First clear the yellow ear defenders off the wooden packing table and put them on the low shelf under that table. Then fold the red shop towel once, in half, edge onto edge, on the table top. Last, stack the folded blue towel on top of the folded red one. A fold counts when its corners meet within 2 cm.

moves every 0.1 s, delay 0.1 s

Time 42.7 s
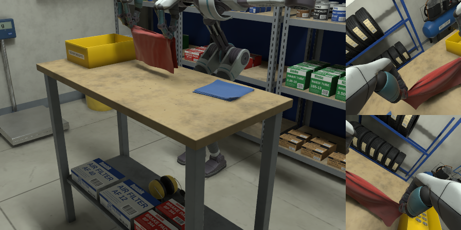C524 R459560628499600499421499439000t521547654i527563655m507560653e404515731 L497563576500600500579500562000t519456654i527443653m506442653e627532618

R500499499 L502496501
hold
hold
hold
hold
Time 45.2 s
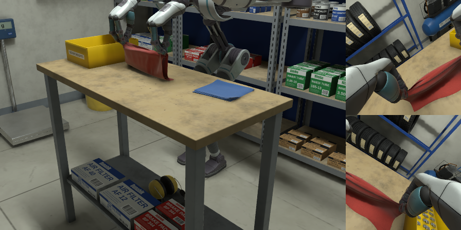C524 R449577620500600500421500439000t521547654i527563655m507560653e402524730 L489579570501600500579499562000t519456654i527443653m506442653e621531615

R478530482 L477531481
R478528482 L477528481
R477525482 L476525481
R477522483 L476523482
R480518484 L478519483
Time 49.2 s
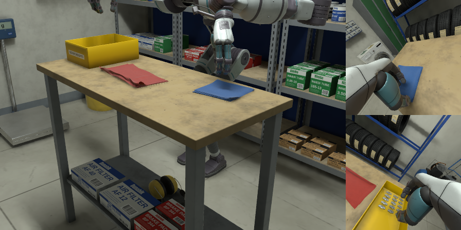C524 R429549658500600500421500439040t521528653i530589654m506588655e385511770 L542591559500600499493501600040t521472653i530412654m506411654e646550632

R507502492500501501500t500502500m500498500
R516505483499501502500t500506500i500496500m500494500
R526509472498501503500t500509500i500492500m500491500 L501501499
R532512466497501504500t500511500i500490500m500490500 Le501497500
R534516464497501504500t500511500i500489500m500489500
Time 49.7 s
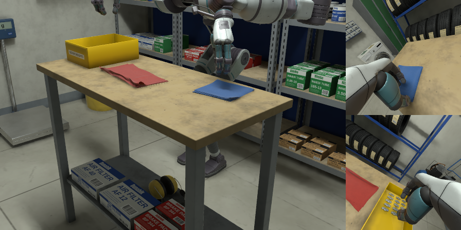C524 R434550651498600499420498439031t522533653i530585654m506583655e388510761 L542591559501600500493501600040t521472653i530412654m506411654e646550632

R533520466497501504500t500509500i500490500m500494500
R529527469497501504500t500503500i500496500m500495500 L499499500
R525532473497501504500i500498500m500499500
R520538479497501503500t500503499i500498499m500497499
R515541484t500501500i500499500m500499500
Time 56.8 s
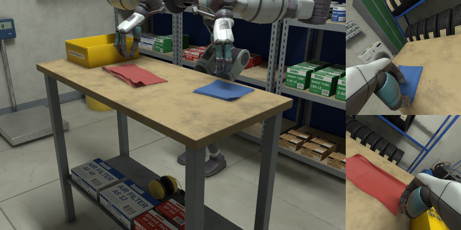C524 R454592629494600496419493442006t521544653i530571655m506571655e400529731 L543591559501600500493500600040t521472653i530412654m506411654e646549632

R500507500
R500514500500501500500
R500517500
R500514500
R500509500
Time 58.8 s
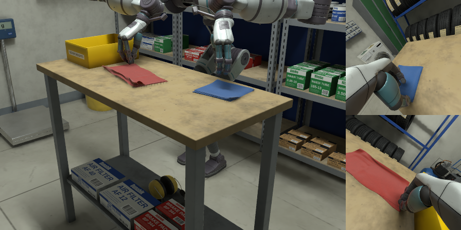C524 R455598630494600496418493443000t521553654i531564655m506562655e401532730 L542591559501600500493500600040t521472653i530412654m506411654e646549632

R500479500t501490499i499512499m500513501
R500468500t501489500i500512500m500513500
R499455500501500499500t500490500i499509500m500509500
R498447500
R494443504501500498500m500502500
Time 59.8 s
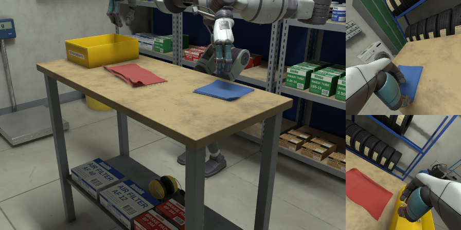C524 R448558637497600498419497442019t522538653i530578655m506578654e397512742 L543591559501600500493500600040t521472653i530412654m506411654e646549632

R462484537502498499500
R464488535502498499500
R472493527
R481496519
R491498509
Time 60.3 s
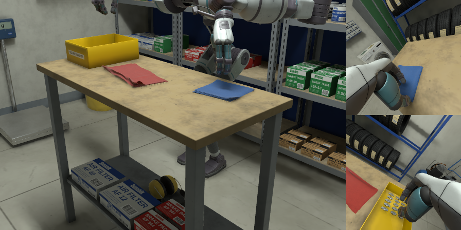C524 R431549655500600500421499439019t522538653i530578655m506578654e387512765 L542591559501600500493500600040t521472653i530412654m506411654e647549632

hold
R500500500
hold
L501501500
L501509501
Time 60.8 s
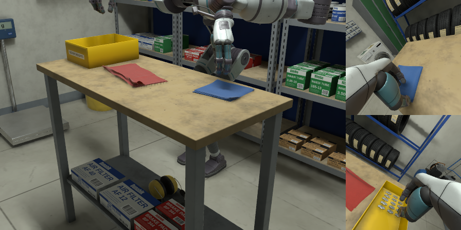C524 R428549658500600500421500439019t522538653i530578655m506578654e385512769 L542591559501600500493500600040t521472653i530412654m506411654e646549632

L502518502
L502523501
L501522500500500501500
L500517500
L500511500
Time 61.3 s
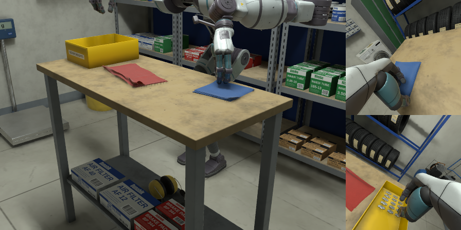C524 R428549657500600500421500439019t522538653i530578655m506578654e386512769 L543600559500600500493500600040t521472653i530412654m506411654e648550633

L500506500
L500506500
L500505500m500500501
Lt500498500i500501500
L500504500t500495500i500504501m500504501
R500500499 Li500504500
Lt500495500i500505500m500505500
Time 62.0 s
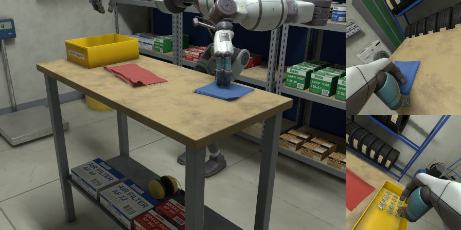C524 R428549658500600500421500439019t522538653i530578655m506578654e386512769 L543601559500600499493501600037t522471653i530413655m506413654e648551634

Lt500496500i500506500m500505500
Lt500496500m500505500
Lt500496500i500505500m500504500
Lt500496500i500506500m500504500
Lt499496500i500506500m500504500
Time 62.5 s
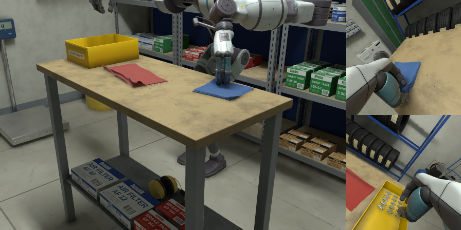C524 R428549658500600500421500439019t522538653i530578655m506578654e386512769 L543601559500600499493501600023t522464653i529420655m506421654e648551634

Lt499496500i500505500m500504501
L501504500t500495500i500506500m500504501
Lt500495500i500506500m500504500
Lt500495500i500506500m500505500
Lt500495500i500506500m500505500
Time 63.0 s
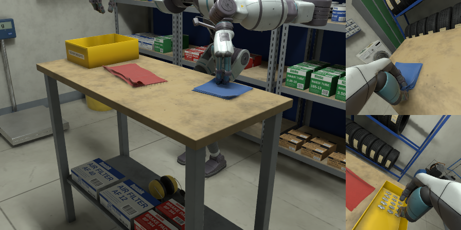C524 R428549658500600500421500439019t522538653i530578655m506578654e386512769 L543601559500600499493501600009t522458654i529429655m506427654e648551634

L500504501t500494499i500507499m500505500
Lt500493499i500502499m500505500
Lt500497499m500505500
Lm500505500
Lm500505500
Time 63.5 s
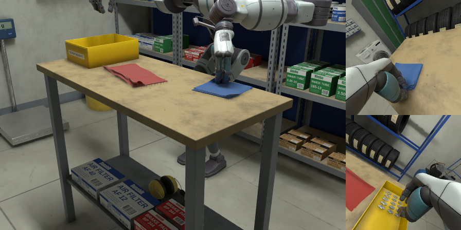C524 R428549658500600500421500439019t522538653i530578655m506578654e386512769 L543601559500600499493501600002t521455654i529432655m506434655e648551634

Lt500493498i500503499m500501499
Lt501483495i500509497m500503498
Lt503474491i500515494m500506496
Lt503472489i500517493m501507496
hold
L500502500i498517493
L500498500m500507497
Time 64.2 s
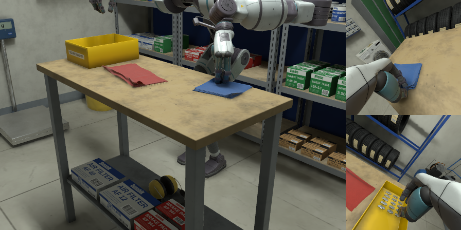C524 R428549658499600500421500439019t522538653i530578655m506578654e386512769 L543601559500600499493501600000t522453653i531433655m506437654e648551634

L500494499
L500489499t503474490
L500487500
L500491501i500518493
L500496500
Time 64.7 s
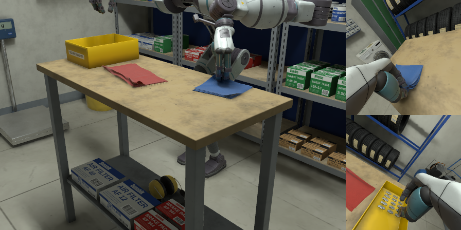C524 R428549657500600500421500439019t522538653i530578655m506578654e386512769 L543597559500600500493500600000t521453653i529433655m506437654e648551633

Lt504473489
hold
L500498500
L500489498
L501478495
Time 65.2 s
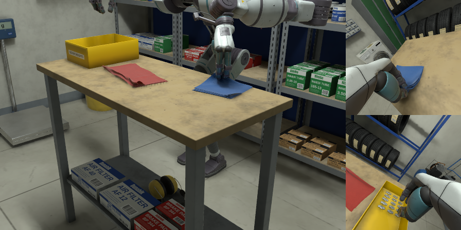C524 R428549657500600500421500439019t522538653i530578655m506578654e386512769 L543596559500600500493500600000t521453653i529433655m506437654e648551633

L501469492
L501463491
L501459490
L501458490
L500457489
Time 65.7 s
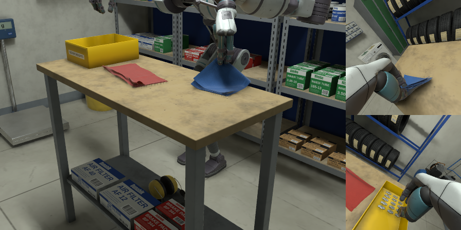C524 R428549657499600500421500439019t522538653i530578655m506578654e386512769 L544580555500600500493500600000t521453653i529433655m506437654e645548631

L501456489
L501456490500500499500
L501458491
L500466492
L500476494
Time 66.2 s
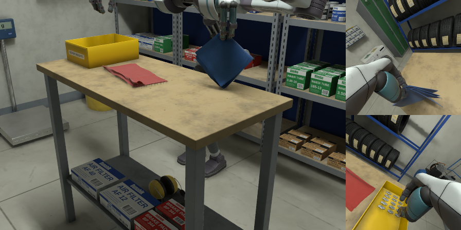C524 R428549657499600500421500439019t522538653i530578655m506578654e386512769 L544557550500600500493500600000t521453653i529433655m506437654e639542626

L500488497
L501496498
hold
hold
hold
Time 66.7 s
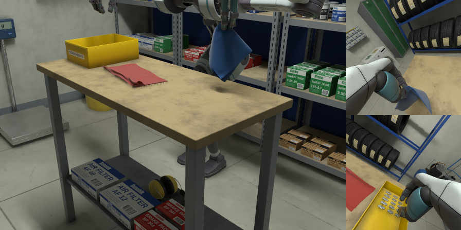C524 R428549657499600500421500439019t522538653i530578655m506578654e386512769 L544551548500600500493500600000t521453653i529433655m506437654e637539625

hold
hold
hold
hold
hold
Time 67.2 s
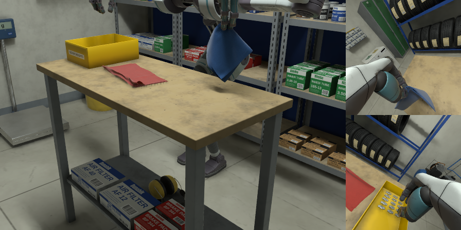C524 R428549657500600500421500439019t522538653i530578655m506578654e386512769 L544551548500600500493500600000t521453653i529433655m506437654e637539625

hold
hold
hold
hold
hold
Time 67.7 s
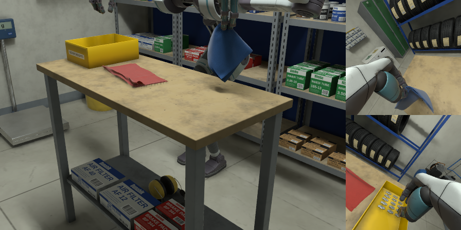C524 R428549657500600500421500439019t522538653i530578655m506578654e386512769 L544551548500600500493500600000t521453653i529433655m506437654e637539625

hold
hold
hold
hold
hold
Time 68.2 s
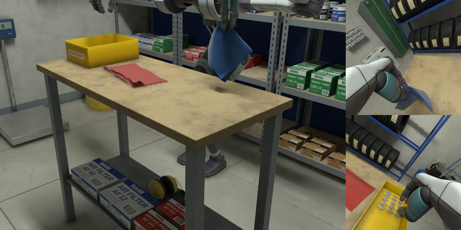C524 R428549657500600500421500439019t522538653i530578655m506578654e386512769 L544551548500600500493500600000t521453653i529433655m506437654e637539625

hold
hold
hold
L489499503500501500500
L476498505500502500500
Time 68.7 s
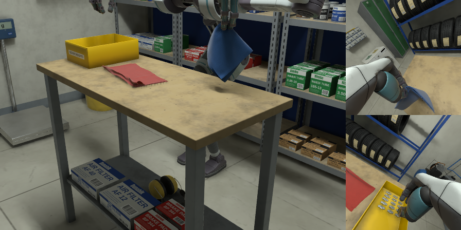C524 R428549657500600500421500439019t522538653i530578655m506578654e386512769 L544551548500600500493500600000t521453653i529433655m506437654e637539625

L461497508500504500500
L452497510500505500500e476480485
L447497511500505500500e470479483
L446497511500505500500e467478483
L445496511500505501500e468478485
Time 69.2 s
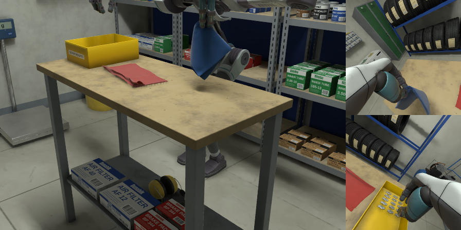C524 R428549657499600500421500439019t522538653i530578655m506578654e386512768 L524550552501600500499500600000t521453653i529433655m506437654e627530619

L445495511500506501500e466478486
L446496511500506501500e465480487
L446496511500505501500e463480488
L446496511500505501500e462481489
L447496511500506500500e460482490
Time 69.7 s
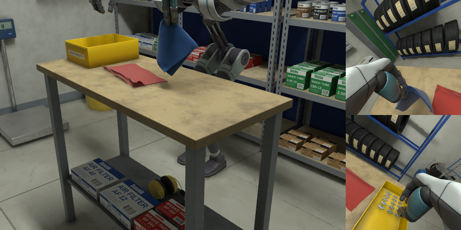C524 R428549657499600500421500439019t522538653i530578655m506578654e386512769 L496548558500600500509500600000t521453653i529433655m506437654e609519612

L446496511500506500500e459484491
L446497511500505501500
L448501512500505501500
L454506513500505501500
L468517514
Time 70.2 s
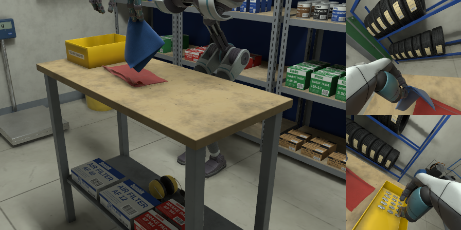C524 R428549657499600500421500439019t522538653i530578655m506578654e386512769 L468546565500600500519500598000t521453653i529433655m506437654e587510608

L482528515500502501500
L496534515e502512497
L502533517e505514497
L505532520i500518492e509513498
L505529523e508512498
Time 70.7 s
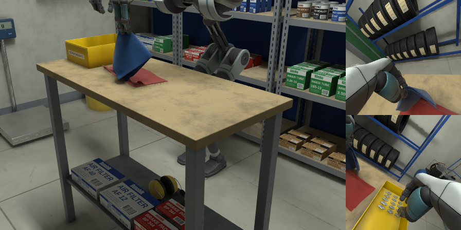C524 R428549657500600500421500439019t522538653i530578655m506578654e385512769 L459560573500600500522500598000t521453653i529433655m506437654e581513606

L505530524
L505529524
L506530524
L505530524
L505528524
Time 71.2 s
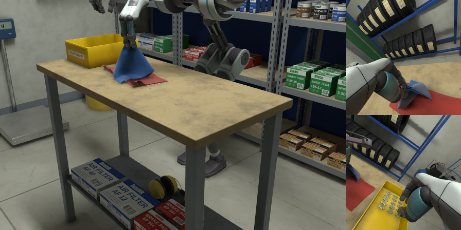C524 R428549657500600500421500439019t522538653i530578655m506578654e386512769 L462575585499600500522500598000t521453653i528433655m506437654e585518605

L505527524
L505526525e500510498
L505525525
L505522525
L505519525
